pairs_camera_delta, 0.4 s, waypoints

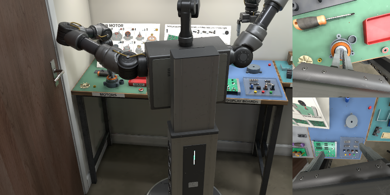R 589 -368 1888, 4 86 51, 99 -9 7, 110. L -210 -138 1983, 12 79 60, 82 26 -51, 9. Base. Camera 962, -4 -86 -51

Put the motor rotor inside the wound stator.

R: position x=+1 y=+0 z=-1 | L: position x=+0 y=-1 z=-1 rotation rx=-0.2 ry=+0.1 rz=+0.3 grip=+15 | base forward=+0 left=+0 turn_left=+0.1
